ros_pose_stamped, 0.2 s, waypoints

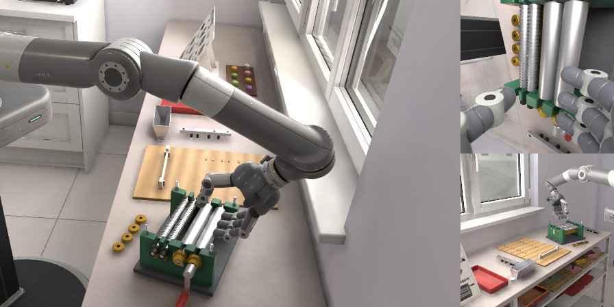R 635 140 178, -63 -10 -77, 76 13 -64, 48, tips 0 -37 175, 30 34 178, 0 34 178, -30 35 178. Base. Camera 961 -597 858, -32 78 -54, 89 44 10
pose: {position: {x: 0.6353, y: 0.1398, z: 0.1783}, orientation: {x: -0.608, y: -0.717, z: 0.260, w: 0.220}}
gripper: {position: 0.0476}
thumb: {thumb_x: 0.0000, thumb_y: -0.0367, thumb_z: 0.1754}
index: {index_x: 0.0303, index_y: 0.0344, index_z: 0.1782}
middle: {middle_x: 0.0000, middle_y: 0.0342, middle_z: 0.1779}
ring: {ring_x: -0.0303, ring_y: 0.0348, ring_z: 0.1777}
base: {forward: 0.0000, left: 0.0000, turn_left: 0.000}

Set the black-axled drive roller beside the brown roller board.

pose: {position: {x: 0.6345, y: 0.1373, z: 0.1577}, orientation: {x: -0.606, y: -0.718, z: 0.262, w: 0.219}}
gripper: {position: 0.0475}
thumb: {thumb_x: 0.0000, thumb_y: -0.0363, thumb_z: 0.1753}
index: {index_x: 0.0303, index_y: 0.0340, index_z: 0.1781}
middle: {middle_x: 0.0000, middle_y: 0.0337, middle_z: 0.1778}
ring: {ring_x: -0.0303, ring_y: 0.0349, ring_z: 0.1777}
